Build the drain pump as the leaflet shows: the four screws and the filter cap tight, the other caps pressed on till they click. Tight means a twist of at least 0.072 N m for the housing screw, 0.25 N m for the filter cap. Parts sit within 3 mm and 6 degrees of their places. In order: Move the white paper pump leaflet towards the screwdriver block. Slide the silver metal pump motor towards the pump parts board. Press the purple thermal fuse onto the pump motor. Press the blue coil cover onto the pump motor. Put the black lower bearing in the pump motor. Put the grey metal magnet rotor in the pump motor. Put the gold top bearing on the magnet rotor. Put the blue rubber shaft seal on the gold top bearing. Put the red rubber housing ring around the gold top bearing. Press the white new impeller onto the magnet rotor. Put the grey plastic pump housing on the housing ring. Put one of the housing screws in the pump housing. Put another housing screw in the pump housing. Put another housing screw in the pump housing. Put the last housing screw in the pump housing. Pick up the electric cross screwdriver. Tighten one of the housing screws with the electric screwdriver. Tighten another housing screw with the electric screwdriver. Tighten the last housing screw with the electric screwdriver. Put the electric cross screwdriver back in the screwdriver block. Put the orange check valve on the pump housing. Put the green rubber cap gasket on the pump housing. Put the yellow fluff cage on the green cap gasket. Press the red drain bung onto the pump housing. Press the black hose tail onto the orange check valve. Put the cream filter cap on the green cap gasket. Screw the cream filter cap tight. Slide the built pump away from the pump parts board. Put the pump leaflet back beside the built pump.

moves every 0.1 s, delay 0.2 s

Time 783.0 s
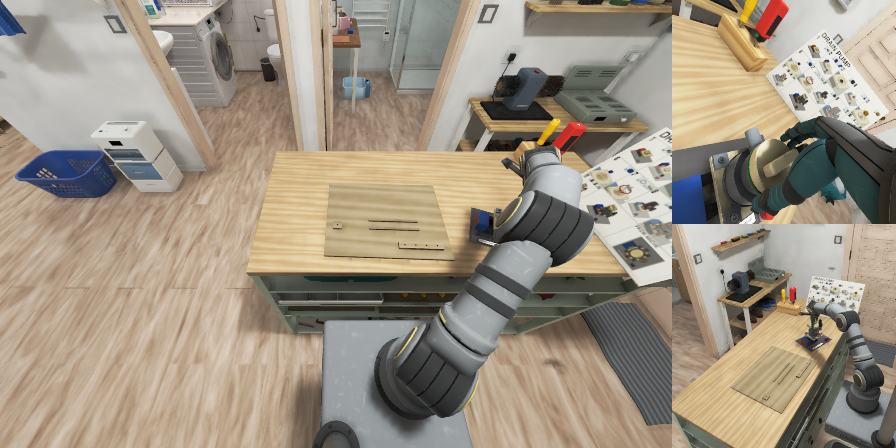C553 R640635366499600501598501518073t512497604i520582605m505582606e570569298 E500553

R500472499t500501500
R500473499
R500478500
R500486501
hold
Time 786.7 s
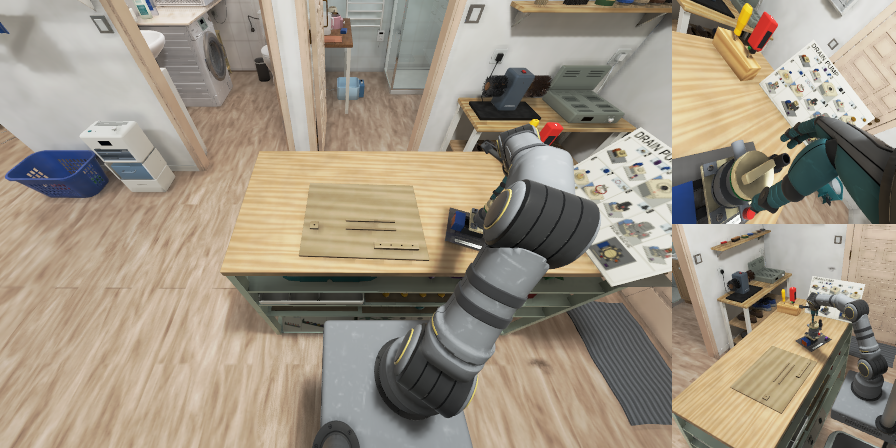C553 R620622366499600501598501518072t512497605i520582605m505582606e558558292 E500553

R483500501 B500485500
R482500501 B500485500
R481500500 B500485500
R481500500 B500485500
R481499500e496497495 B500484500
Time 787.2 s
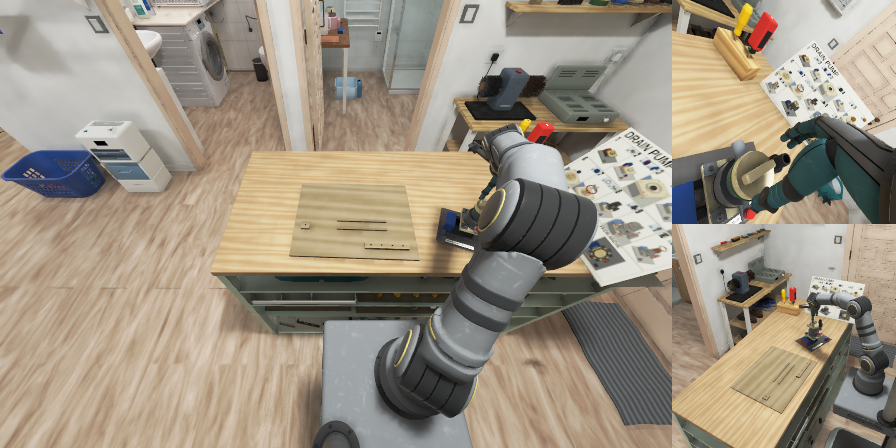C553 R611622366499600501598501518072t512497605i520582605m505582606e554556290 E500553

R480500500e497497495 B500483500
R481500500 B500483500
R480500500 B500484500
R479499501 B500484500
R479500501 B500483500
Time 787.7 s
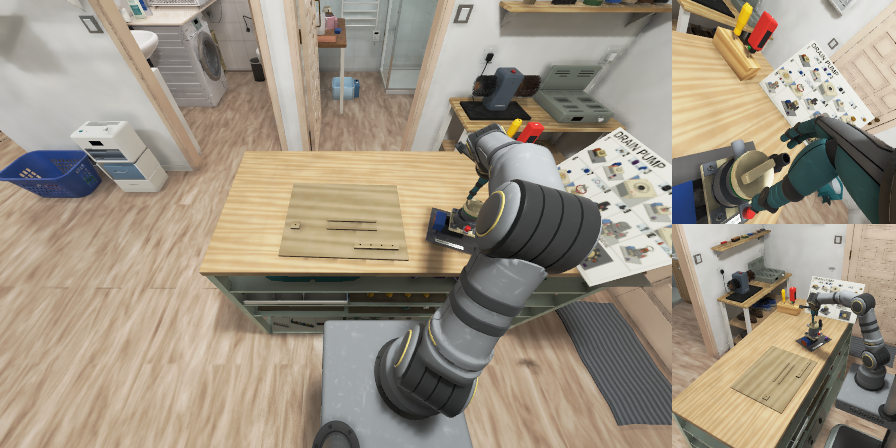C553 R602622366499600501598501518072t512497605i520582605m505582606e551554288 E500553

R479500501 B500482499
R480500500 B500482499
R479500500 B500483500
R479499500 B500483500
R478500500 B500482500
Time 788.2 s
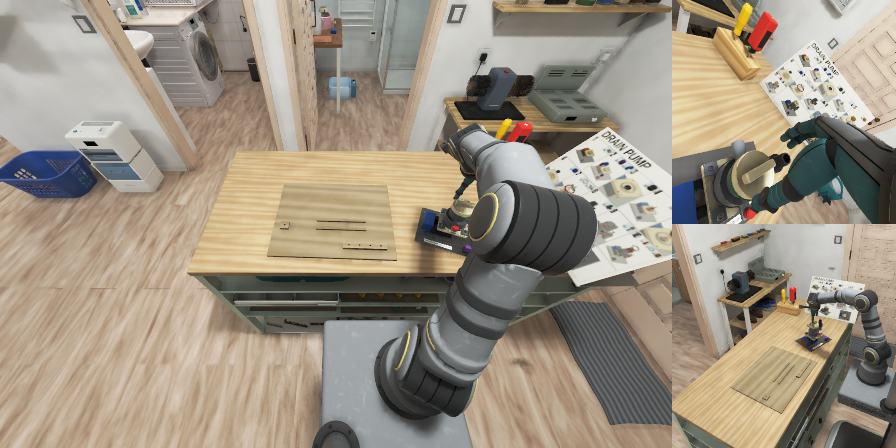C553 R593622366499600501598501518072t512497605i520582605m505582606e548553286 E500553

R478500500 B501482500
R479500501 B501482500
R478500501 B500482500
R478500500 B500482500
R478499500 B500482500
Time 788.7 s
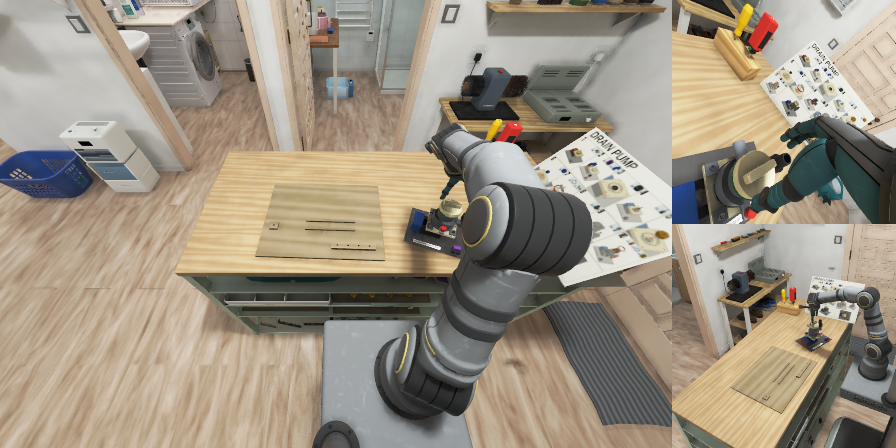C553 R584622366499600501598501518072t512497605i520582605m505582606e546552285 E500553

R478500500 B500482500
R479500500 B500482500
R479500500 B500482500
R478500501 B500482500
R478500500 B500482500
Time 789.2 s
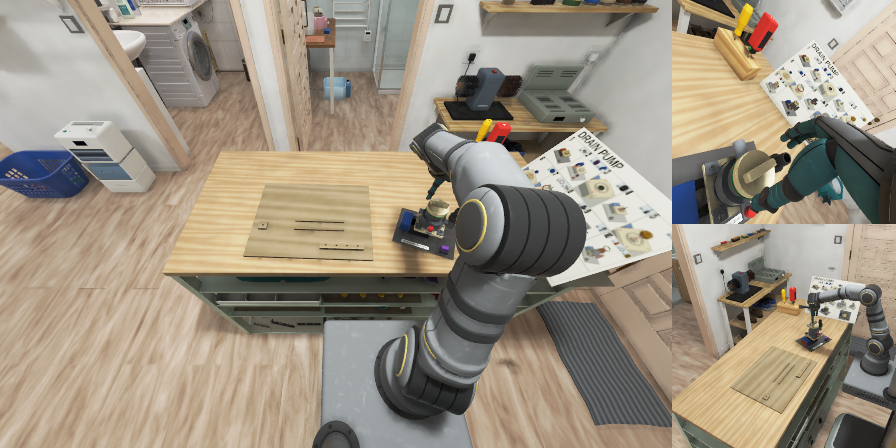C553 R574622366499600501598501518072t512497605i520582605m505582606e543551284 E500553

R479500500 B500483500
R479500500 B500483500
R479500501 B500483500
R479500501499499500500 B500482500
R480499500 B500483500
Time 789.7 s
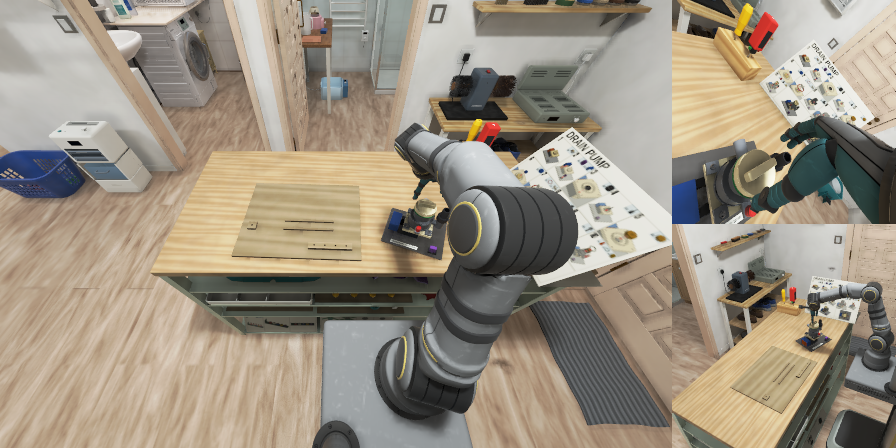C553 R564622366499600501598501518072t512497605i520582605m505582606e541551284 E500553

R480499500 B500483500
R480500500 B500483500
R480500501 B500484500
R481500500 B500484500
R481500500 B500484500
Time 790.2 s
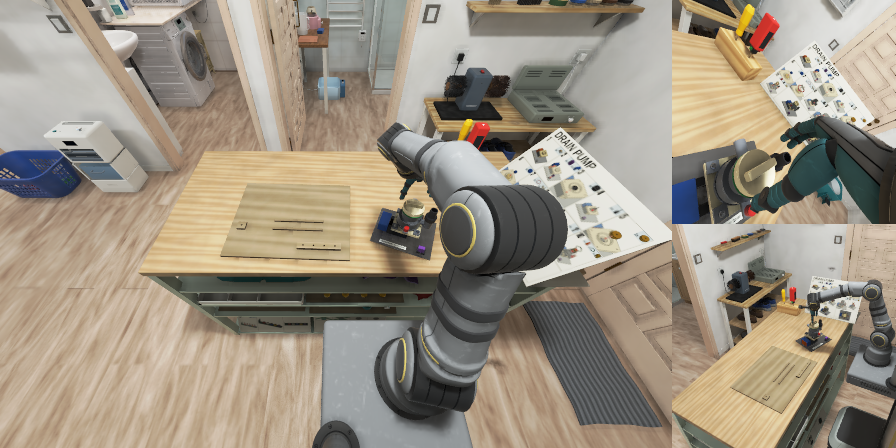C553 R555622366499600500598501519072t512497605i520582605m505582606e540551285 E500553

R482500500 B500484500
R482500500 B500485500
R482500500 B500485500
R482500500 B500485500
R483500500 B500486500
